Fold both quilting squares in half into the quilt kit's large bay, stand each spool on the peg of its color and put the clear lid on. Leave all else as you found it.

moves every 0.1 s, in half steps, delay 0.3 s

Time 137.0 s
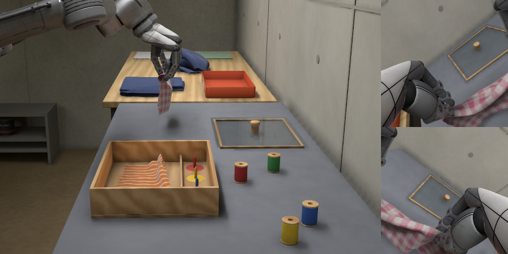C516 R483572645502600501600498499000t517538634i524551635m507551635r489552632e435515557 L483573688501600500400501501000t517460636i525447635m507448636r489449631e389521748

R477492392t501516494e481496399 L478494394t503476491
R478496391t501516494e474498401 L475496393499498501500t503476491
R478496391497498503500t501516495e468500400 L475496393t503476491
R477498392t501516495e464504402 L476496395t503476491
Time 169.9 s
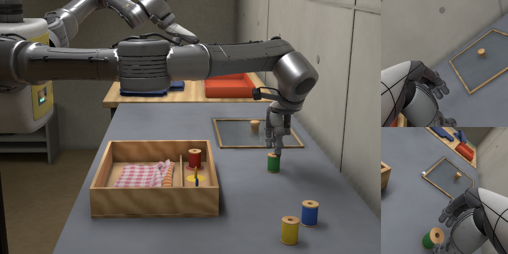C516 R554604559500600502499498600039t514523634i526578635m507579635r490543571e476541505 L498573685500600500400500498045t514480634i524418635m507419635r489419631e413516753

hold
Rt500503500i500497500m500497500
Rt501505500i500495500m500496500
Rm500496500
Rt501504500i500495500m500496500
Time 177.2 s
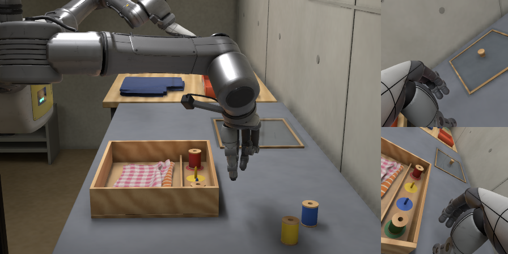C516 R525594499500600504535497594039t514523634i525578636m506578635r489543571e434530465 L498573685500600500400500498045t514480634i524418635m507419635r489419631e414516753

R561498477500536494500e531498518
R560498476499536496500
R561498477500536497500
R564498477500538497500
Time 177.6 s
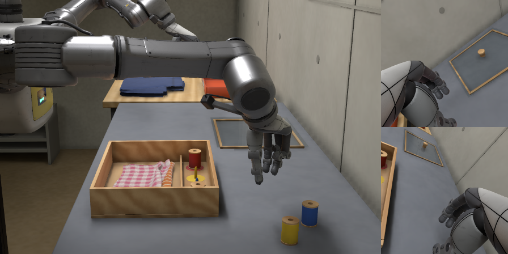C516 R539594494502600505559495581039t514523634i525578636m506578635r489543571e439531467 L498573685500600500400500498045t514480634i524418635m507419635r489419631e414516753

R563498476499536496500
R547498482499528496500
R521498493
R503498497499504499500
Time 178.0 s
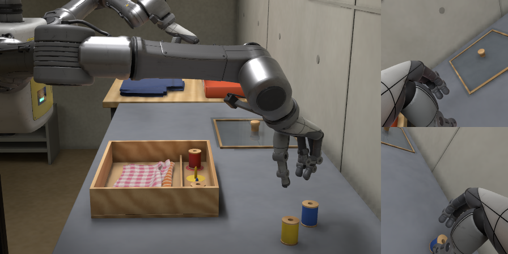C516 R553593489504600505579494562039t514523634i525578636m506578635r489543571e446532472 L498573685500600500400500498045t514480634i524418635m507419635r489419631e414516753

R497498500
hold
R499516501
R497548500e511518506
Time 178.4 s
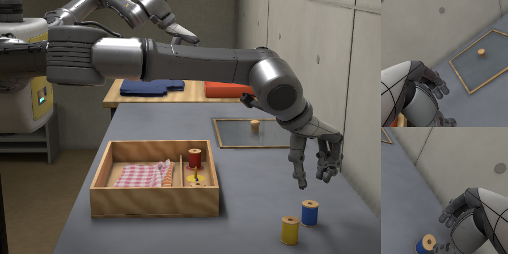C516 R559593486505600504586493551039t514523634i525578636m506578635r489543571e450532474 L498573685500600500400500498045t514480634i524418635m507419635r489419631e413516753

R497566500
R499562501
R497542500
hold
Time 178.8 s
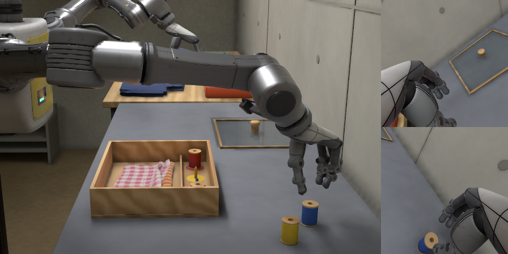C516 R559598486506600504586493551039t514523634i525578636m506578635r489543571e450534475 L498573685500600500400500498045t514480634i524418635m507419635r489419631e413516753

R497500500
hold
Rt501503500i500495499m500497500
Rt501505500i500494499m500496500
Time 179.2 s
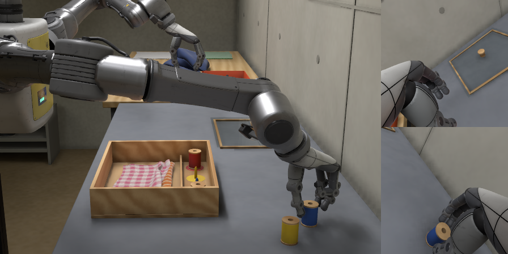C516 R559608486506600504586493551039t514523634i525578636m506578635r489543571e451539475 L498573685500600500400500498045t514480634i524418635m507419635r489419631e413516753

Ri500495500m500496500
Rt501504500i500496500m500496500
Rt501503500i500496500m500496500
Rt501503500i500495500m500496500
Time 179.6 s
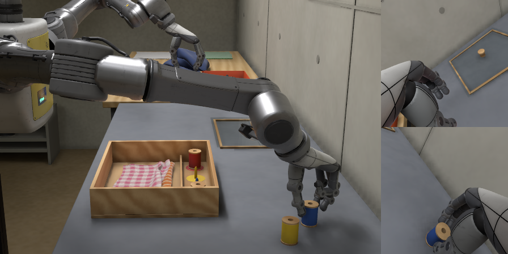C516 R559608486506600504586493551032t515526634i525573635m506575635r489543571e451539475 L498573685500600500400500498045t514480634i524418635m507419635r489419631e413516753

Rt500499500i500501500m500496500
Rm500496500
Rt500501500i500499500m501500500
Rt501507498i500495499m500499499
